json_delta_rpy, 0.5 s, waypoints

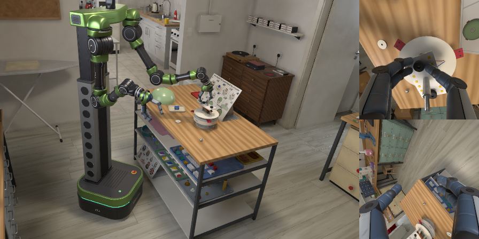R 505 -361 327, 62 -12 -78, -78 -1 -62, 72, tips 0 -45 145, 12 44 147, -12 44 147. L 668 290 185, -7 -3 -100, 90 43 -8, 23, tips 0 20 144, 12 -19 146, -12 -20 146. Base. Camera 1010 -1755 1093, -22 86 -47, 95 29 9

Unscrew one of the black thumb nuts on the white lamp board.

{"right": {"position": {"x": 0.1, "y": -0.1, "z": 0.0}, "grip": 0.58, "thumb": {"thumb_x": 0.0, "thumb_y": 0.0, "thumb_z": 0.1}, "index": {"index_x": 0.0, "index_y": 0.1, "index_z": 0.0}, "middle": {"middle_x": 0.0, "middle_y": 0.4, "middle_z": 0.0}}, "left": {"position": {"x": 1.6, "y": 1.2, "z": 0.4}, "rotation": {"roll": 0.1, "pitch": -0.7, "yaw": -8.1}, "grip": 0.20, "thumb": {"thumb_x": 0.0, "thumb_y": 0.5, "thumb_z": 0.9}, "index": {"index_x": 0.0, "index_y": 0.0, "index_z": 0.9}, "middle": {"middle_x": 0.0, "middle_y": -0.4, "middle_z": 0.0}}}
